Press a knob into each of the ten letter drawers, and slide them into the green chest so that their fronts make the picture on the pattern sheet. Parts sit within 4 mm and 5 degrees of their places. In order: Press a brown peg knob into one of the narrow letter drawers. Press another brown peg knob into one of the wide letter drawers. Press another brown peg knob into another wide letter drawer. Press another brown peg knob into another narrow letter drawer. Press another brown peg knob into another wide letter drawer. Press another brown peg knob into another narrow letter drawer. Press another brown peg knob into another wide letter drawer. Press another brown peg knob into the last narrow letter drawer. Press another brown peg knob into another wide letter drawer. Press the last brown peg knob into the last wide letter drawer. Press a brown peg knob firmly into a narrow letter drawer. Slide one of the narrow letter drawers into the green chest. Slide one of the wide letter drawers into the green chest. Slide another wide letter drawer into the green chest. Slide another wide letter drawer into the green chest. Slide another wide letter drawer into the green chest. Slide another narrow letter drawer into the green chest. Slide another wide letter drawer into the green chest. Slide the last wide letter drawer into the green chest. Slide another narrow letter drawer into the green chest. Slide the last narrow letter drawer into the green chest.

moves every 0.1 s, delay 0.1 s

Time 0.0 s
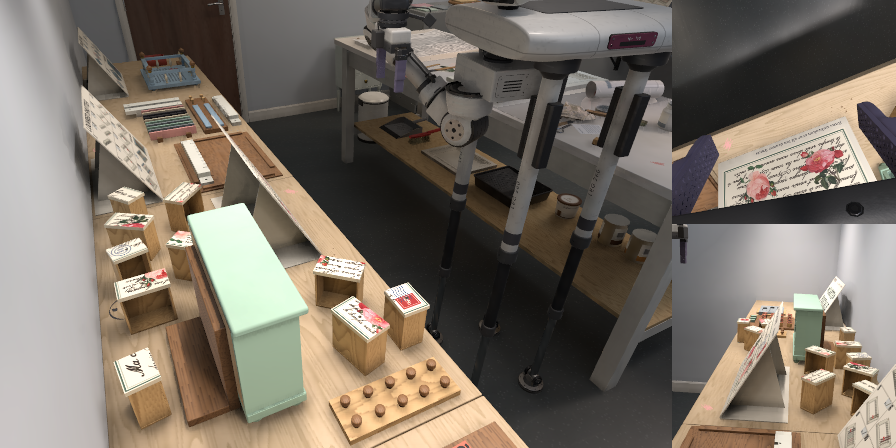C533 R536580528501600501525500403110e539566607

hold
R500497500
R500491500e500491500
R500482500e500482500
R500475500e500476499
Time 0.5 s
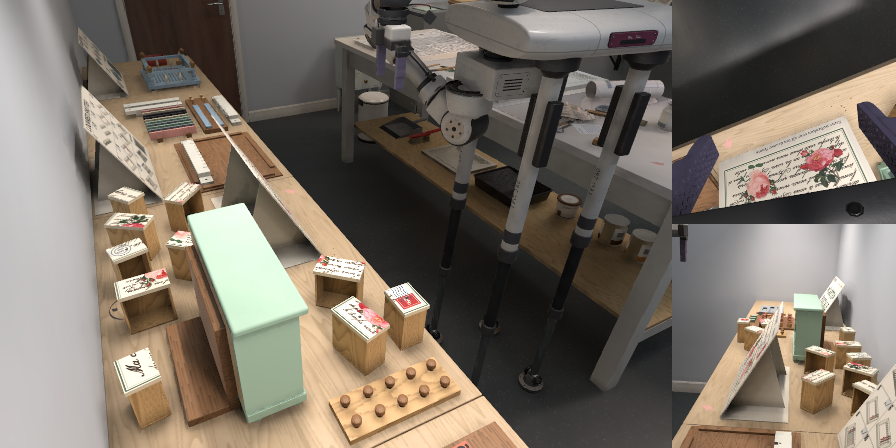C533 R536577528501600501525500403110e539564607

R500473500e500476498
R500475500e500477499
R500478500e500478500
R500482500e500479501
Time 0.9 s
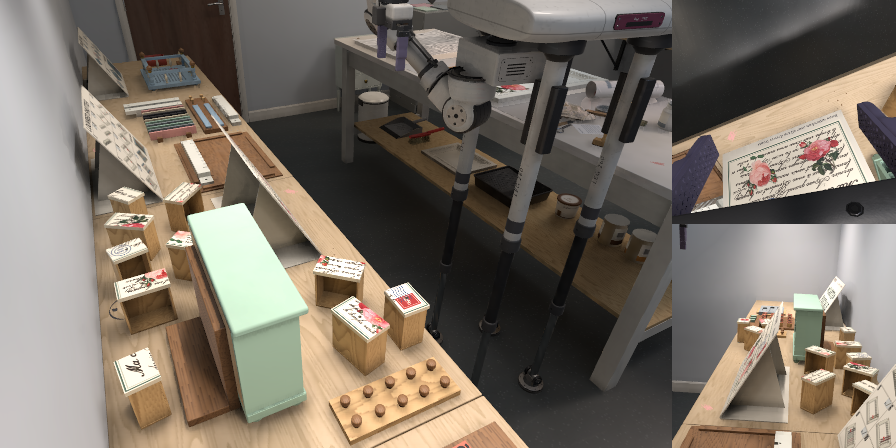C533 R536567528501600501525500403110e539555606

R500488500e500483503
R500495500
hold
hold
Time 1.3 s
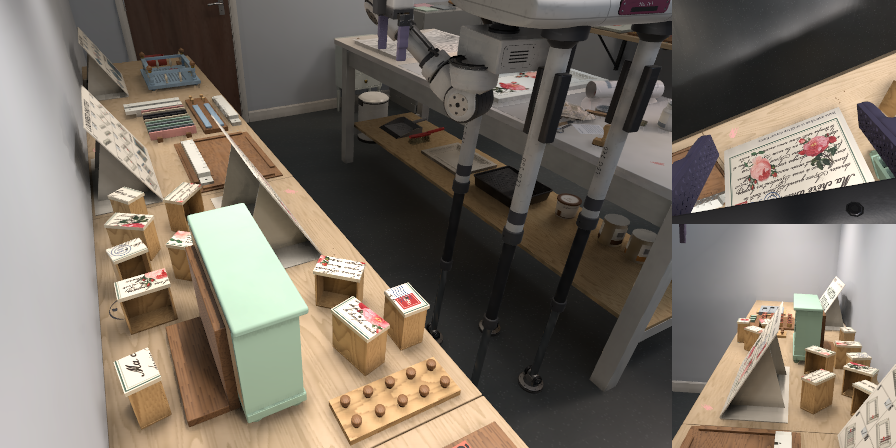C533 R536563528501600501525500403110e539548607

hold
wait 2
R501499499
R503498497499500499500
R506498495498500499500e494503496
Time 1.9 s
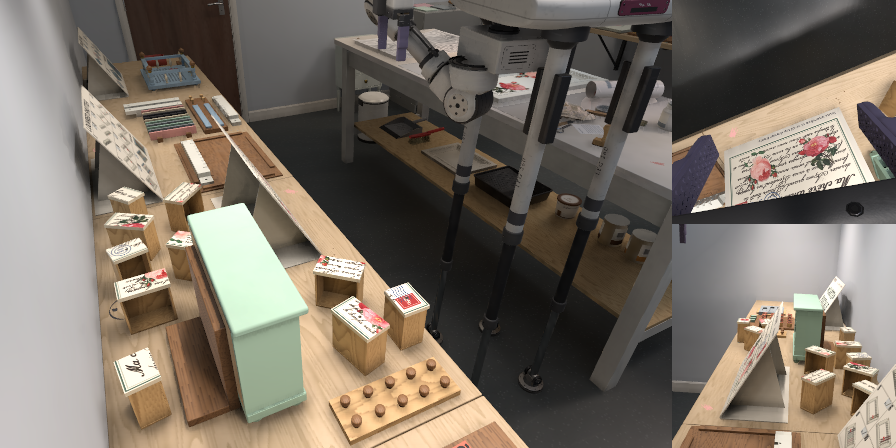C533 R536563528501600501525500403110e539548607

R509497494497499499500e490505494
R512496492497499498500e489506492
R516494491496499497500e488506490
R519493490496499496500e487507488
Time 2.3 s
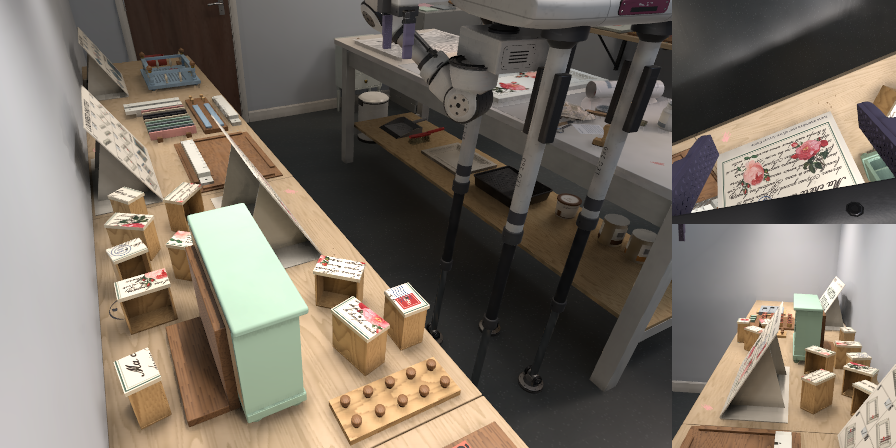C533 R540561526503600497526496403110e536549605

R521492489495499496500e485507486
R523492489495498495500e483509484
R526491491495498494500e481510481
R529490493495498492500e480511478
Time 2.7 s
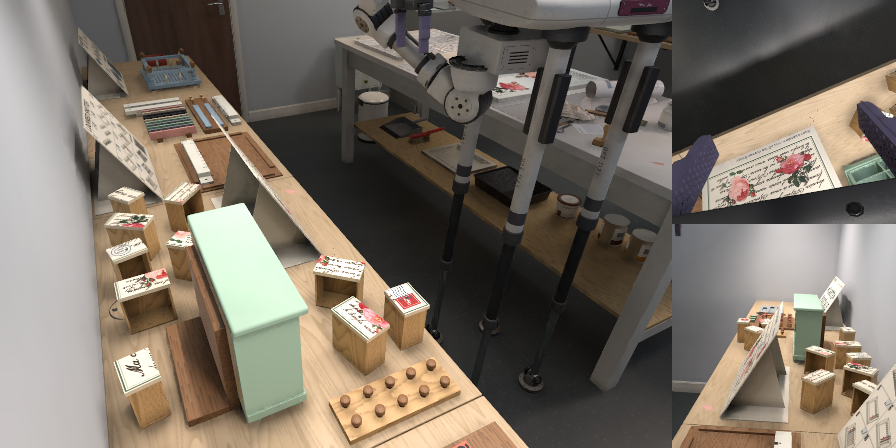C533 R548558521509599491527489404110e530552599

R531488494495498491500e479513475
R533488497496497490500e480514471
R533487501497497489500e480515468
R533487505498497488500e480516465
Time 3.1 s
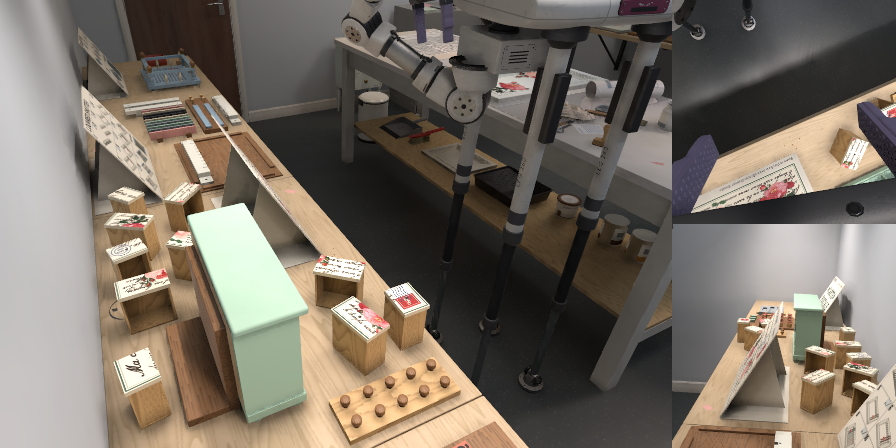C533 R561553519520597484528479406110e522557589

R532486509499496488500e480517461
R531487513500495487500e482518458
R528487517502495486500e485519455
R524487521504495486500e487521451
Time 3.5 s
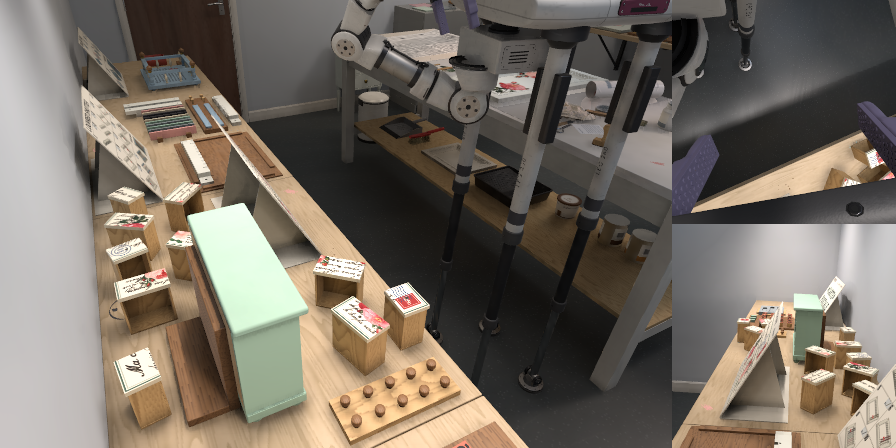C533 R574548522537591484529472408110e514564574

R520488525505494486500e490522448
R515489528507493486500e494522446
R509491530510492487500e498523444
R503492531512491488500e503523441
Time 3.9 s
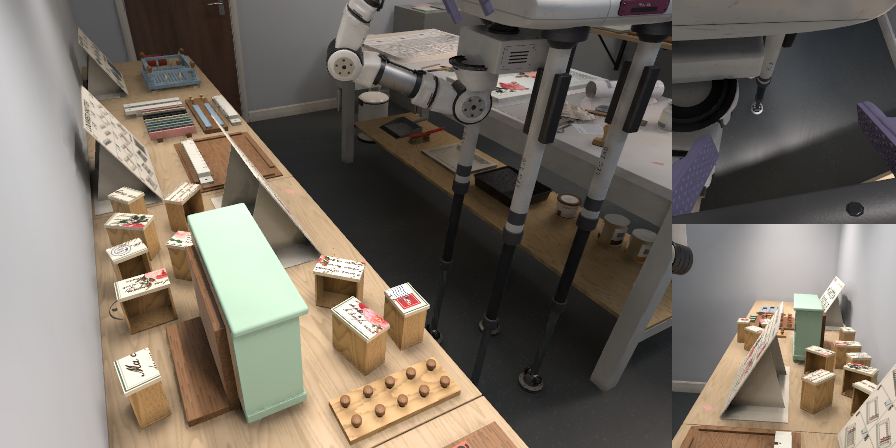C533 R582543530553584491530471409110e510572553

R497494532513489490500e508522440
R492496533513488492500e514519440
R487498534513487496500e519514441
R483500535513485500500e525508443
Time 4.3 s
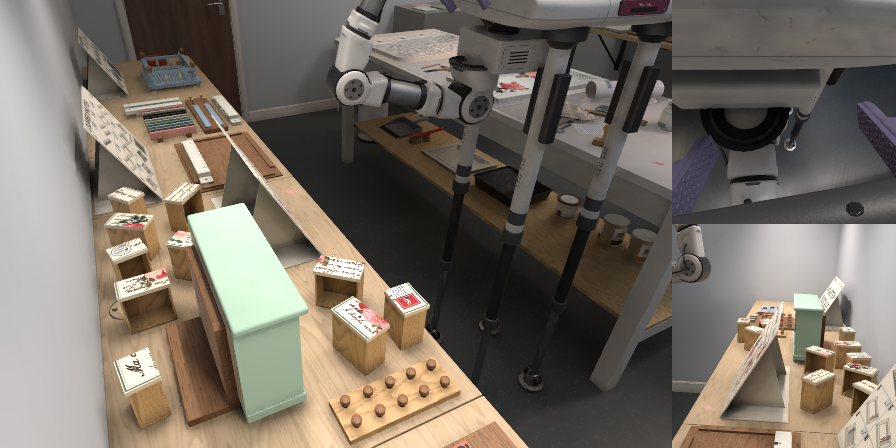C533 R582540545566573515540482410110e512581529

R478503535511484504500e530503445
R472507534509483507500e535499447
R465509530507483509500e540494450
R460513524505482512500e543492454
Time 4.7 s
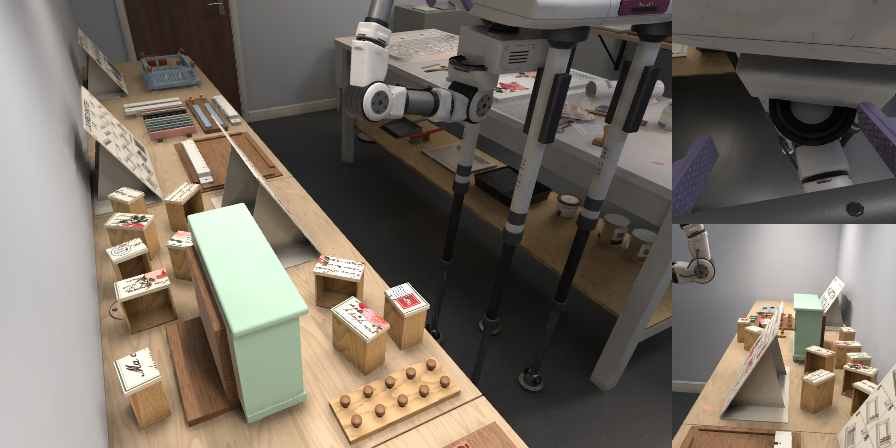C533 R573541559558571539558497419110e524583507

R455516516502482513500e546491458
R452519507500483513500e549490462
R450523496498484513500e551490466
R450525486495485514500e552490470
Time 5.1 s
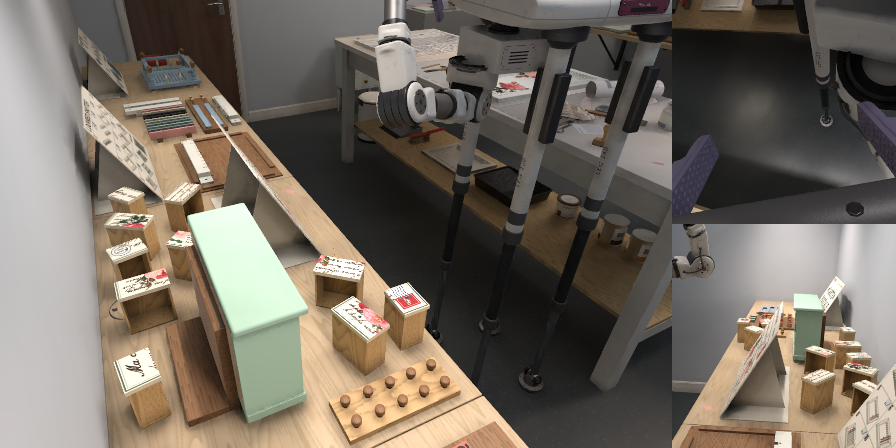C533 R556548567535577554575511435110e542580490

R452527476493486513500e552490474
R456528468492488512500e552491479
R460529460490489510500e553491483
R466530453489489509500e552491487
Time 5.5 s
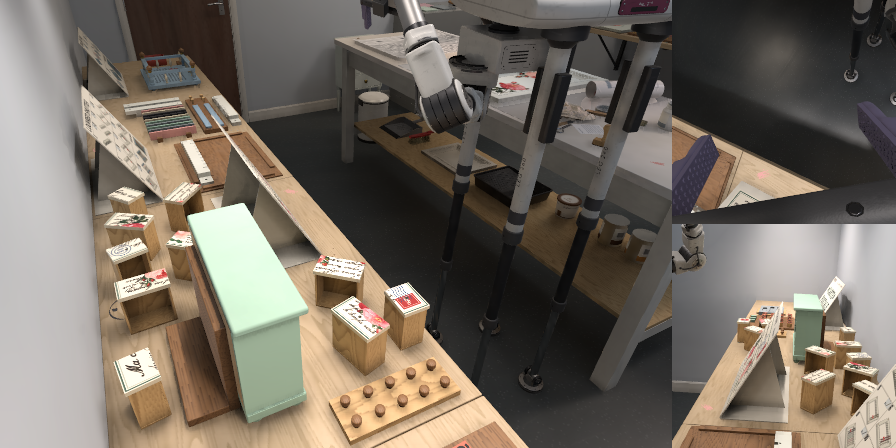C533 R536559558511585551583521448110e562576478

R473529448488490507500e551491490
R480529445488492506500e549492493
R487529443488493504500e547493496
R493528442488493503500e545493499
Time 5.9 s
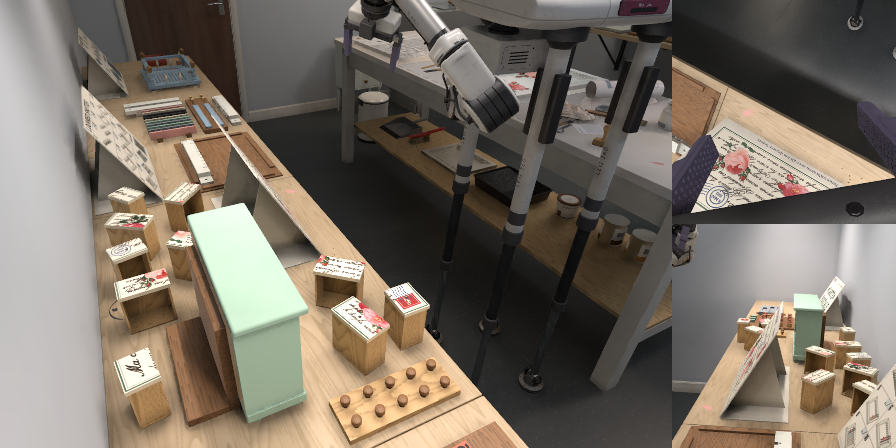C533 R524571538496592538587522456110e583574474

R499526443488494501500e543493502
R505524445488495500500e539493504
R510522447489496499500e536493505
R513521451490497498500e534494506
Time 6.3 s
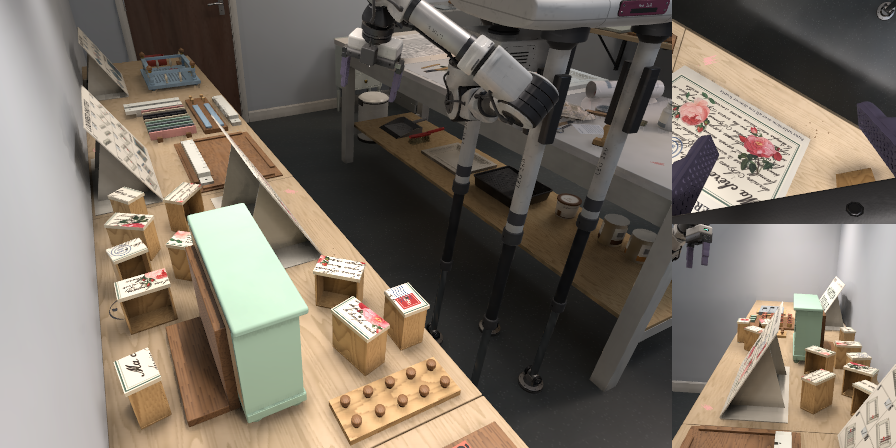C533 R523582514491597523590517460110e600572474

R516519455491497497500e530495506
R517517459492497497500e527496507
R518515464493498497500e524496507
R518514469494498497500e521497507
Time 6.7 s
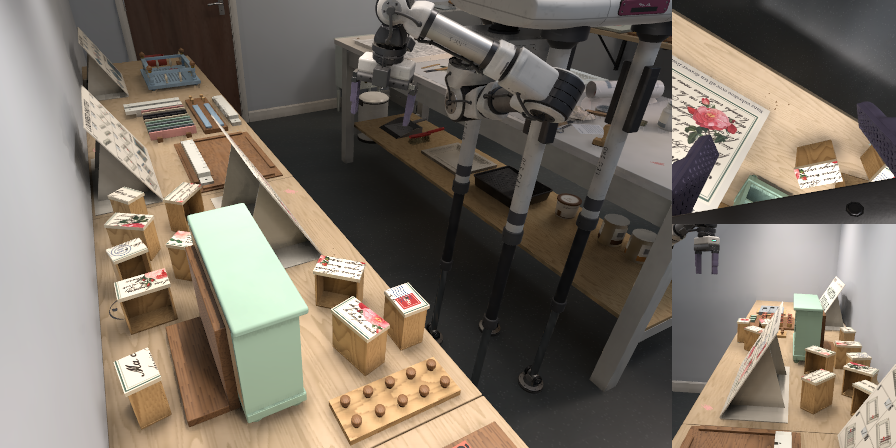C533 R528589497494599512592510462110e613570476

R516511474495498497500e517496506
R514509478496499497500
R512507483497499497500e511497504
R509505488
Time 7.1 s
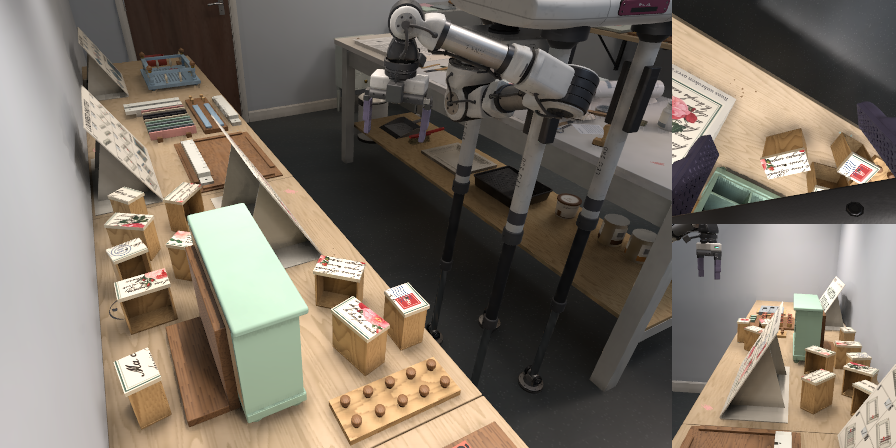C533 R535595484498600503593503464110e621569478

R506503493
R503502497499500500500
hold
hold
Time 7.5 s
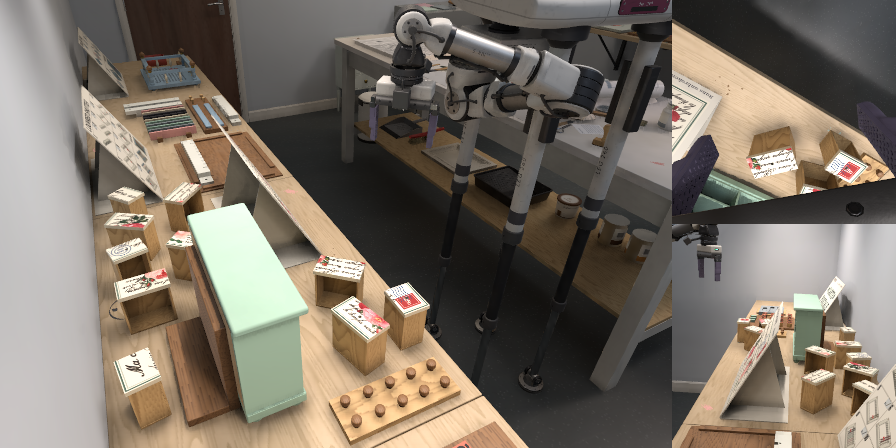C533 R538597480500600502594501465110e623569479

hold
B502499503
B508495511
B516491522
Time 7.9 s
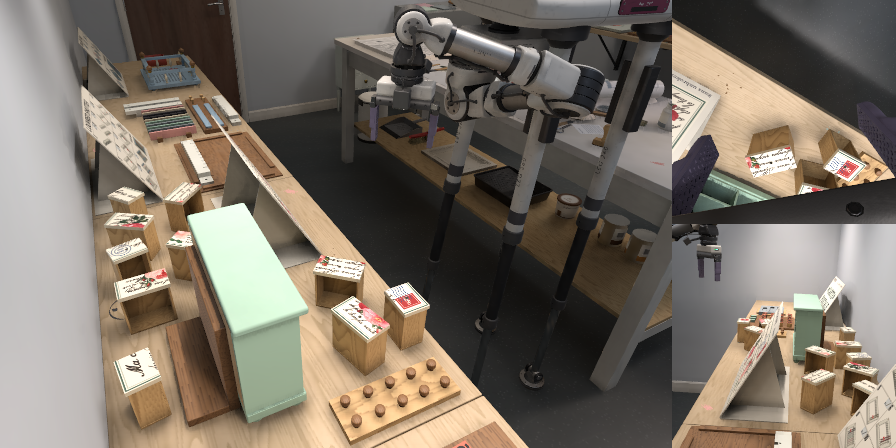C533 R538597480500600501594501465110e623569479

B525486533
B533482544
B540479553
B546476562
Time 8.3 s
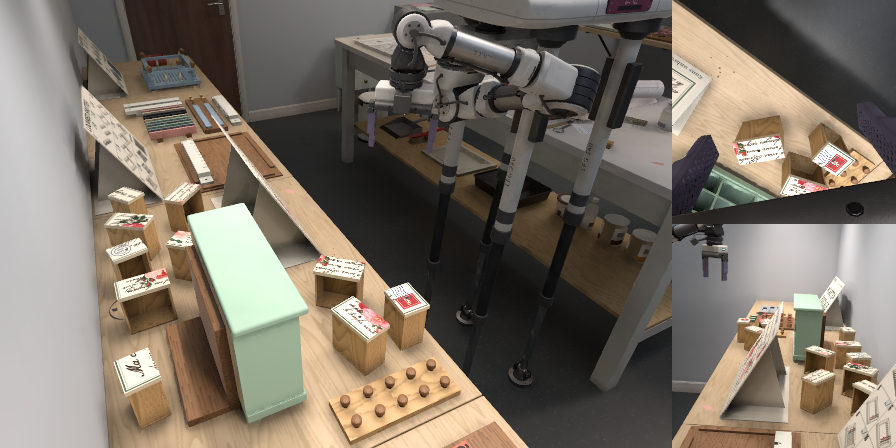C533 R537597471499600501597501475110e622569479

B552474568
B556472574
B559470578
B560470580
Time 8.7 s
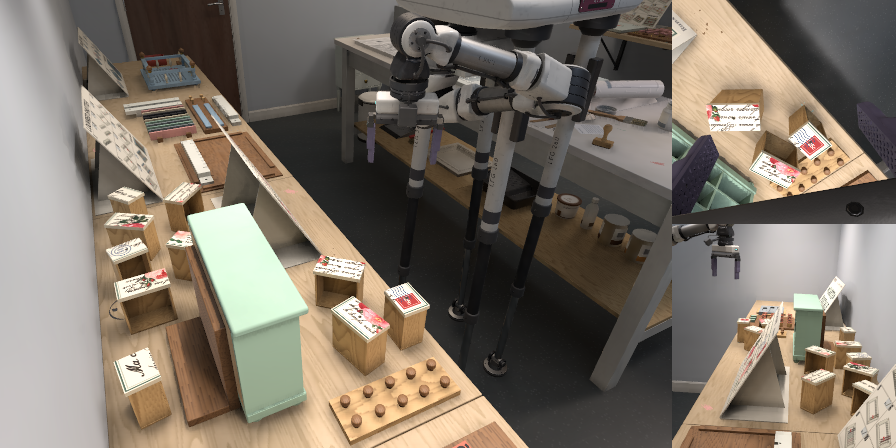C533 R535597454499600501600501495110e617569479

B561470581
B560470580
B558471577
B555472572
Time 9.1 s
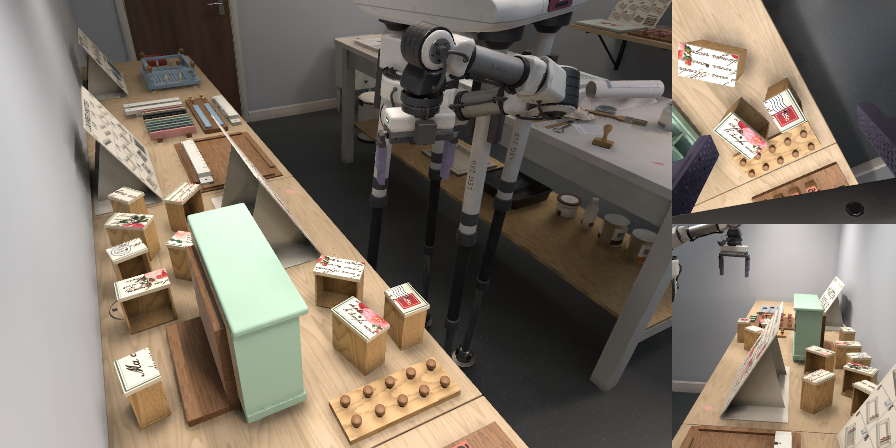C533 R538597437499600501599501515110e613569478

B550474566
R501500499 B545477559
B538481551
B530484541
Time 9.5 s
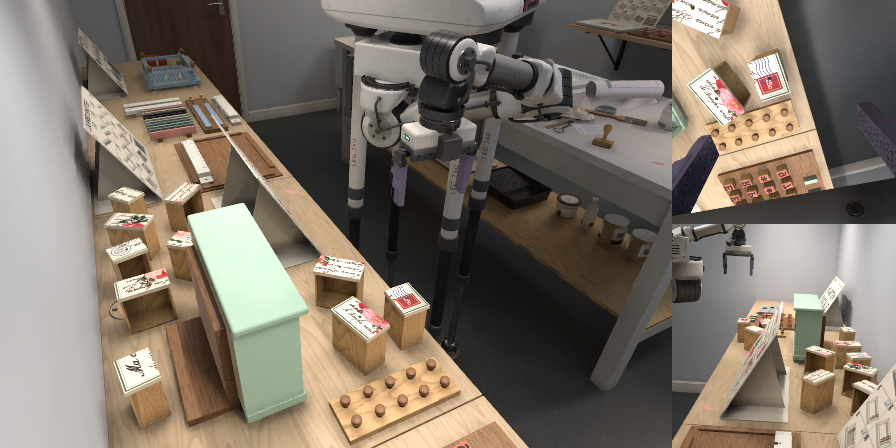C533 R544597420499600501594501535110e609569476

B522487531
B514492520
B506496509
hold
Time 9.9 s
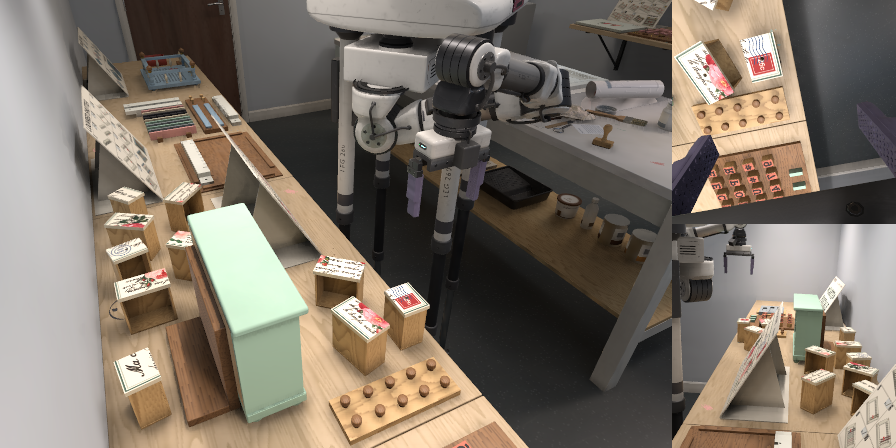C533 R547597414499600501590501543110e607569475

hold
hold
hold
hold
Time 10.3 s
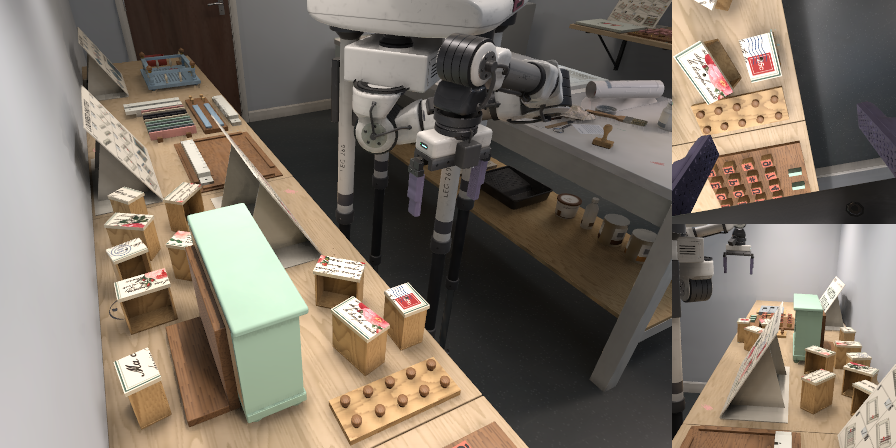C533 R547597415499600501590501543110e607569475

hold
hold
R500503498500500500497e500497502
R500507496500500500489e499495503
R500514493
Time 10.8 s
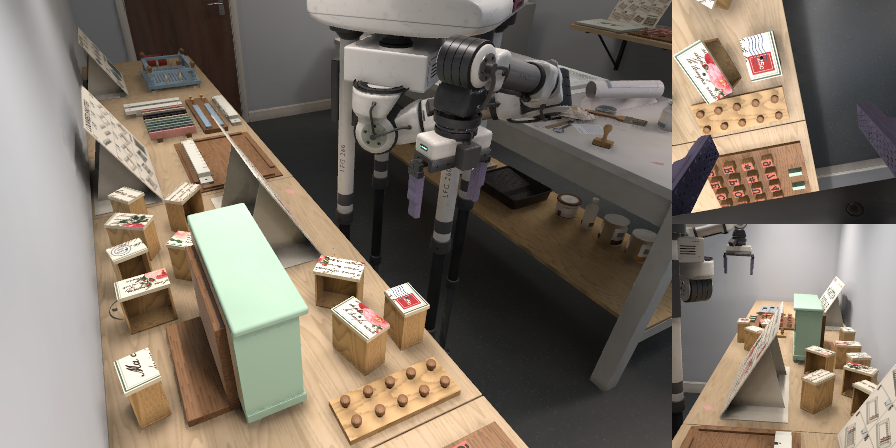C533 R547598414499600501590501543110e607569475

R501520490500500500475
R501528484
R501536480500500500473
R501540478
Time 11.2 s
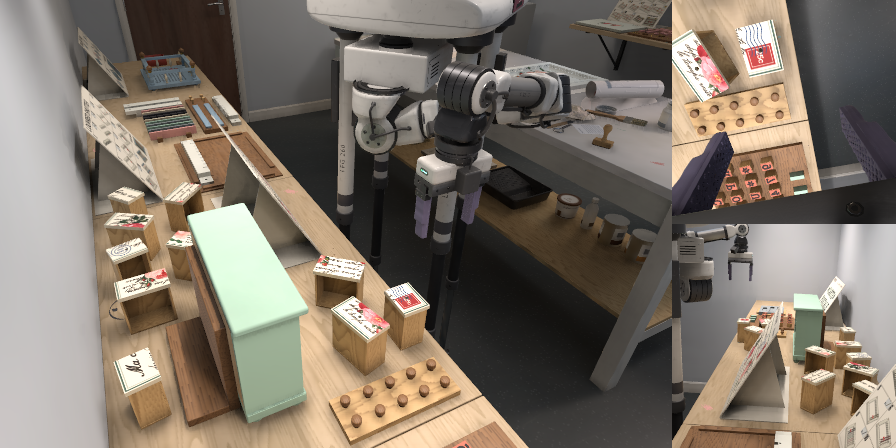C533 R548607409499600501590501543078e607571474

R501542478500500500484
R499542478
R499542479499500500488
R499543483
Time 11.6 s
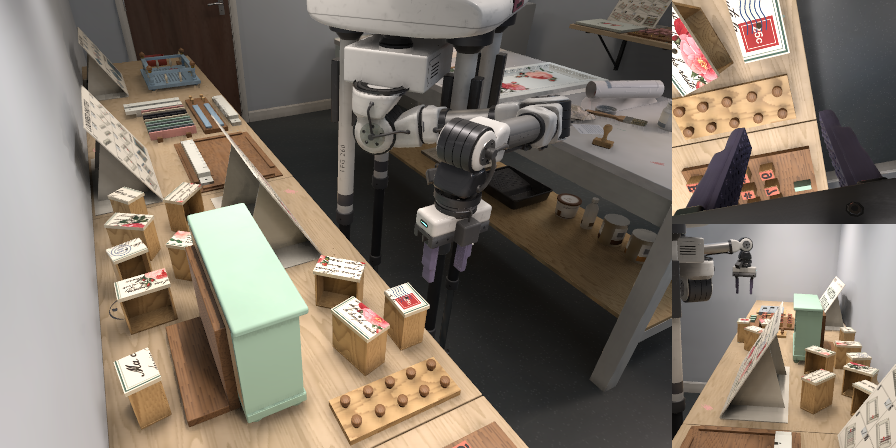C533 R547624400499600501590501543048e607580467

R500544487499500500495
R499543491
R499541494
R499536496
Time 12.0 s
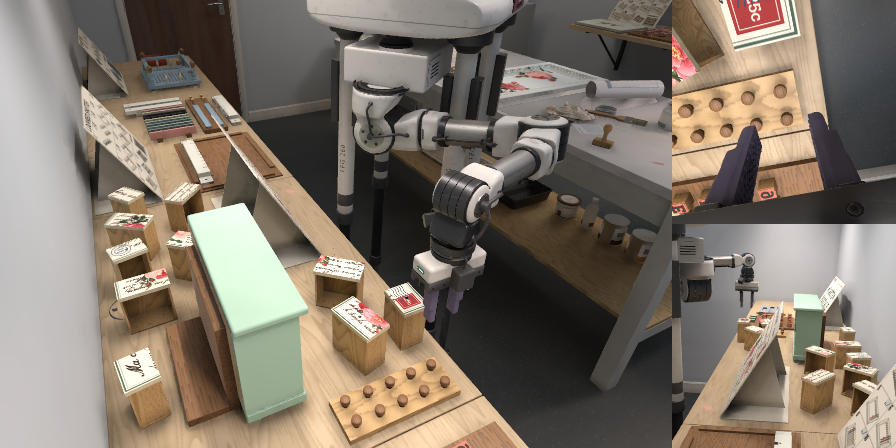C533 R547640395499600501590501543038e606588464

R499530497
R498524499
R498519500500500500503
R499512500
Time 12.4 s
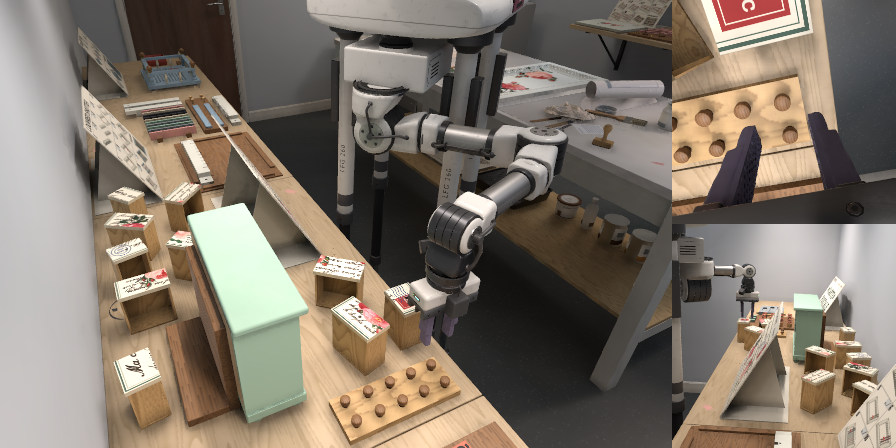C533 R547653394499600500590501543038e606595462

R499507500
hold
R500501500500500500503
R500500500500500500495
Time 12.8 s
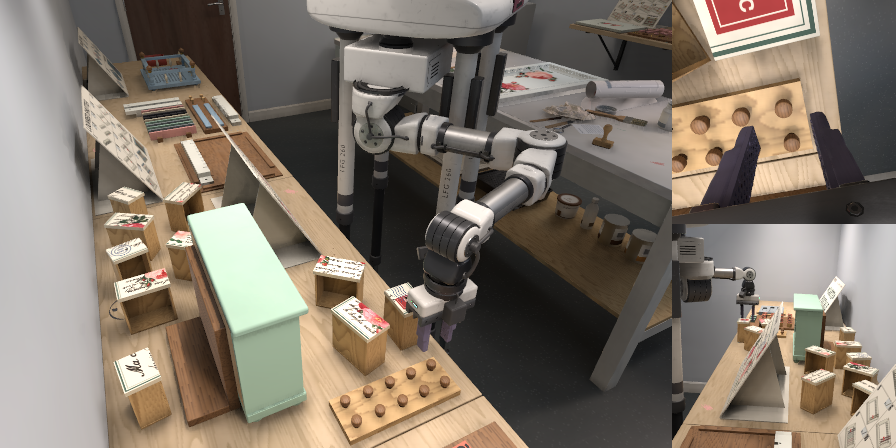C533 R546657394499600501590501543041e606597462

hold
hold
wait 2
R501503500
R501506499
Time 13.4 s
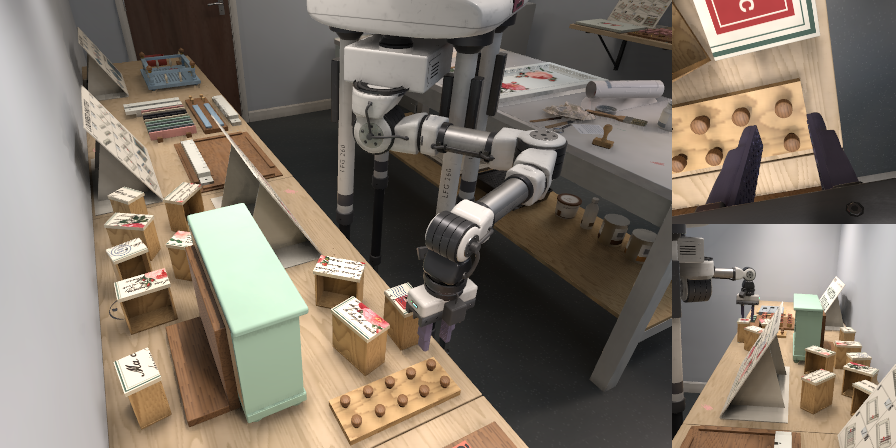C533 R546657394499600501590501543036e606597462

R501513499
R500518498
R500522498
R500523498
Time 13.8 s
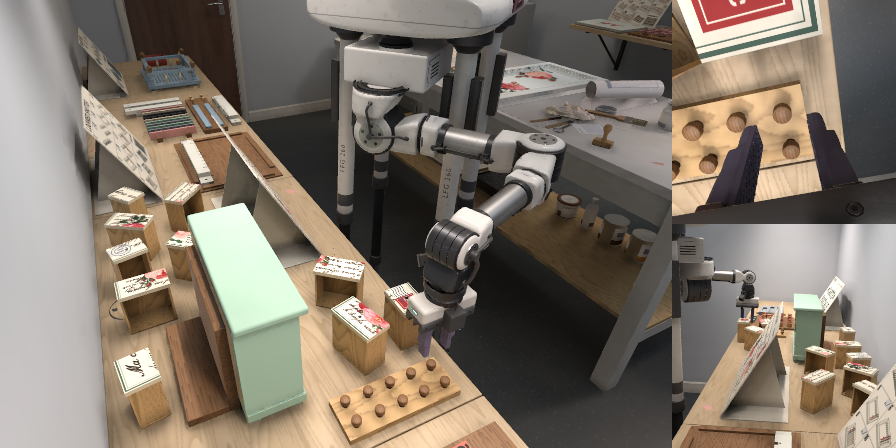C533 R547661394499600501590501543036e606599462

R501520499
R501516499
R501510499
R500506500
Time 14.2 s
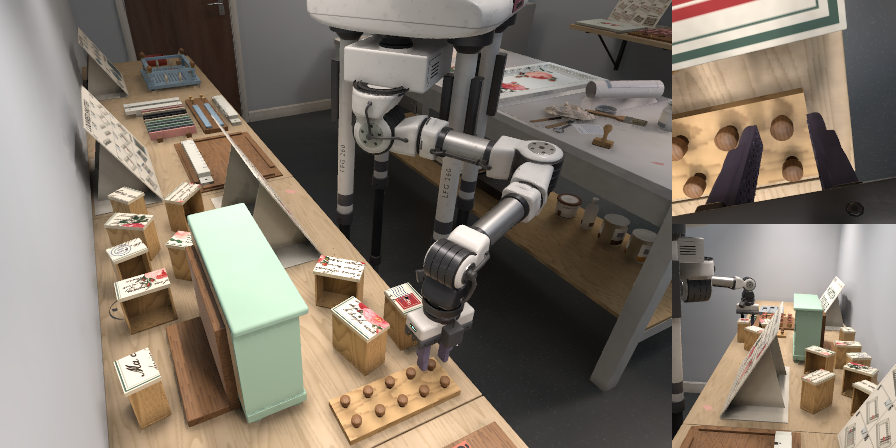C533 R547670393499600501590501543036e606603461

hold
hold
R501500500
hold
hold
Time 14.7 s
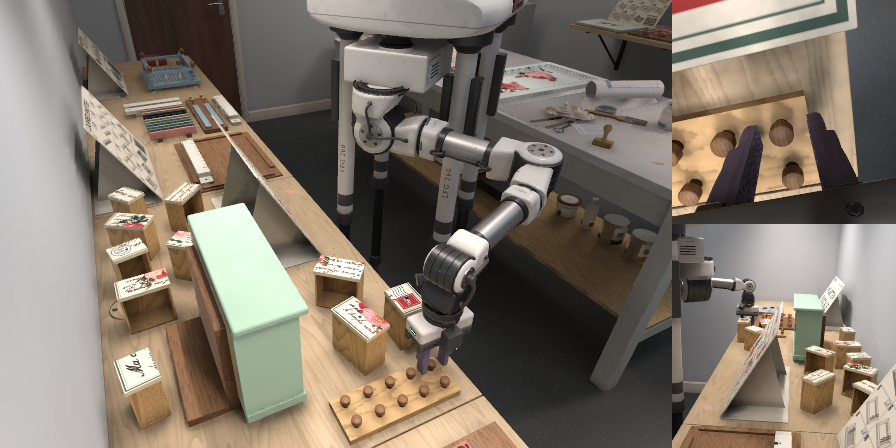C533 R547672393499600501590501543036e606604461

hold
R498500500500500500497
R497501500
R498501500500500500507
hold
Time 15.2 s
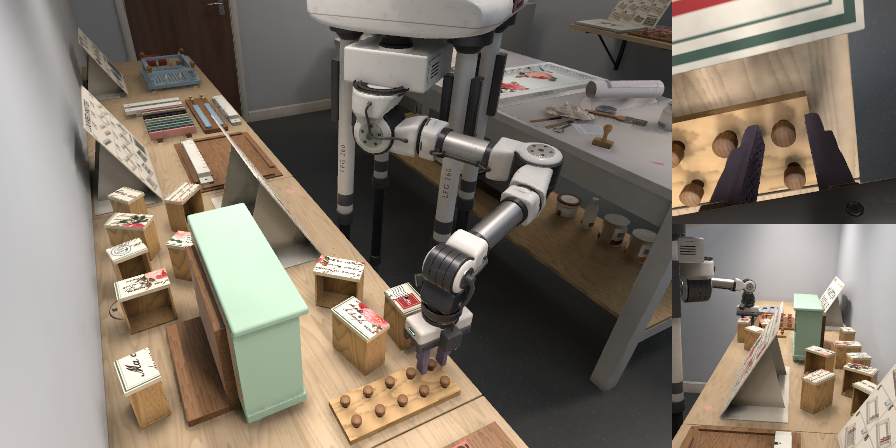C533 R546672393499600501590501543033e605604461

R500500500500500500467
hold
hold
hold
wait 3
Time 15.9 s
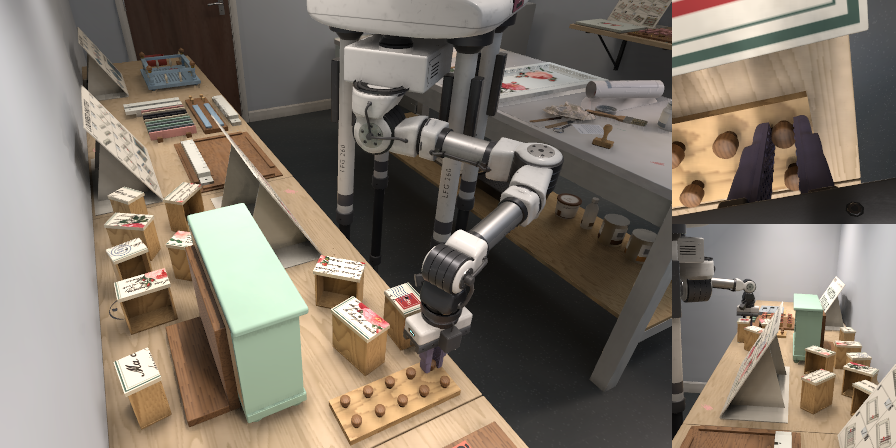C533 R546672393499600501590501543016e605604461

hold
R500497500
R500493500
R500487501
R500481502
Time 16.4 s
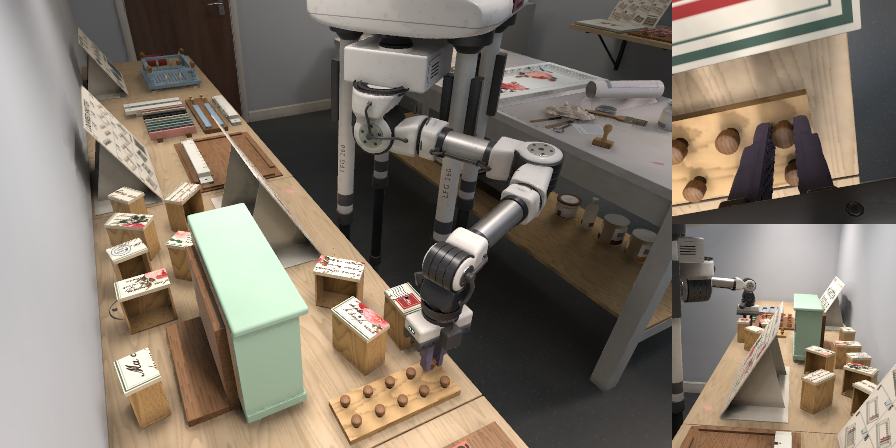C533 R546670393499600501590501543016e605603461

R500474501
R499467499
R500459500
R500454502
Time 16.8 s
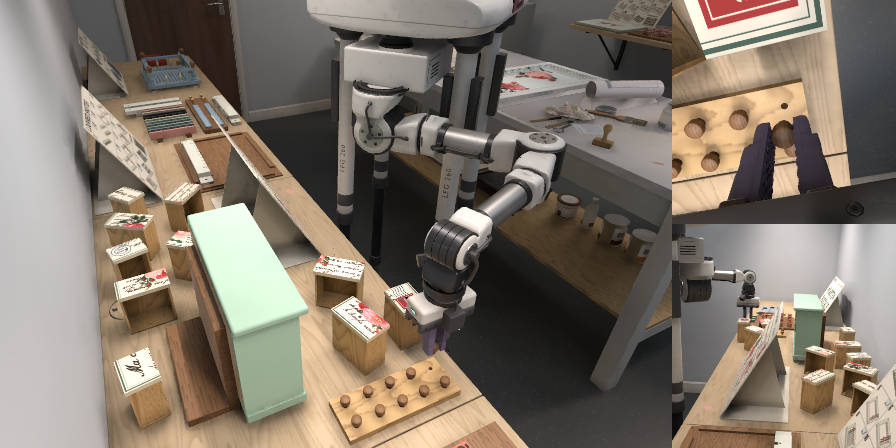C533 R546658393499600500590501543016e606598461

R497453509
R492457516
R487469525
R485482532
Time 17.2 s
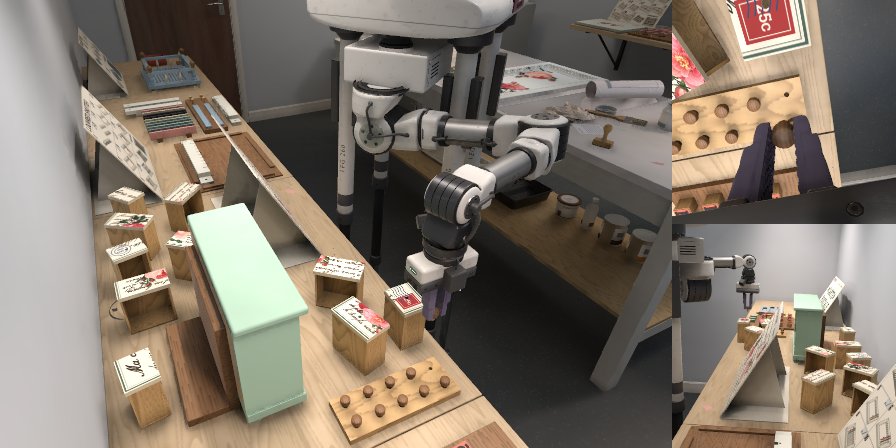C533 R544640398499600500590501543016e606588463

R486492534
R488497531
R489502527
R490505523
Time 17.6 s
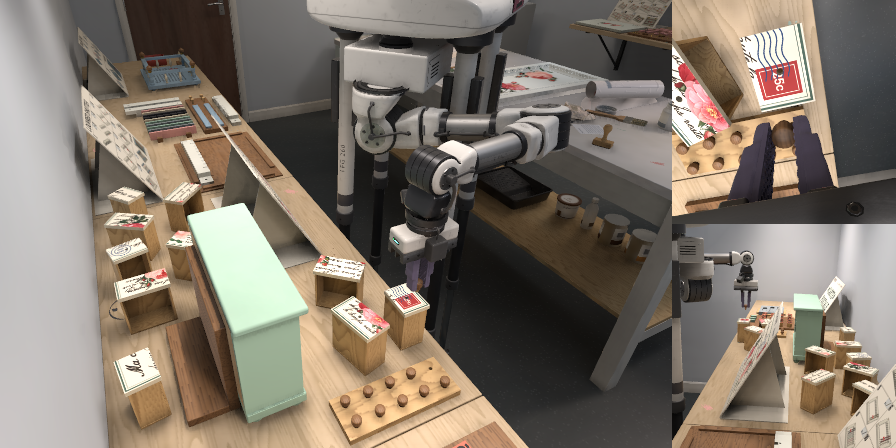C533 R539637411499600500590501543016e608584468

R493509517
R496510510
R498509504
R500506501
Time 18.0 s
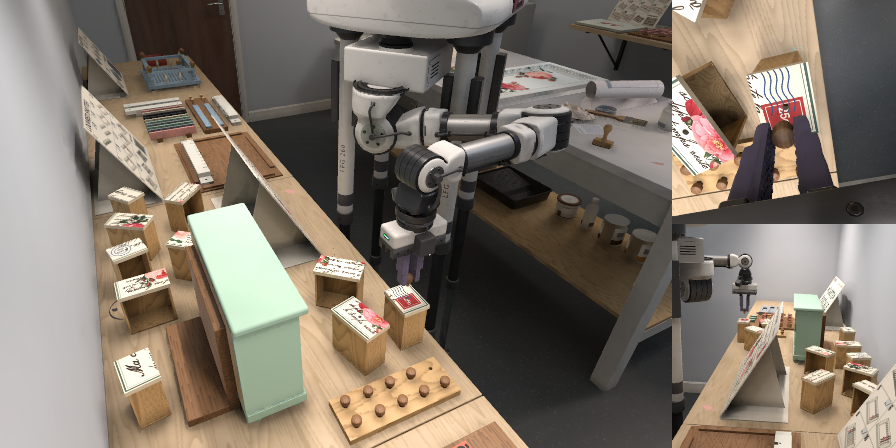C533 R536640417499600501590501543016e609585470

R500503500
R500501500
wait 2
R500503500
R500506500
